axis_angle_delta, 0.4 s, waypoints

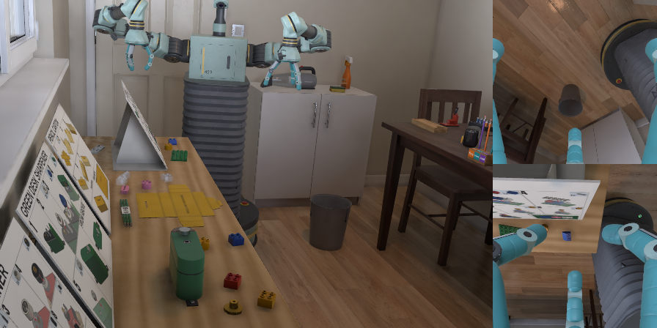R 443 -343 324, 0 0 -100, -95 31 0, 64, tips 0 -40 147, 34 20 147, -34 20 147. L 527 270 305, 0 0 -100, 0 -100 0, 142, tips 0 82 147, 71 -41 147, -71 -41 147. Base. Camera 2658 -70 598, -95 9 -29, 7 99 7

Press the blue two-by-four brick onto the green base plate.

right position: -0.1 -3.9 0.5; rotation: 0.01 0.00 1.00 28.0; gripper: 6.4; thumb: 0.0 0.0 0.0; index: 0.0 0.0 0.0; middle: 0.0 0.0 0.0
left position: 0.0 0.0 0.0; rotation: -0.31 -0.95 0.01 0.1
base: 0.0 0.0 0.0
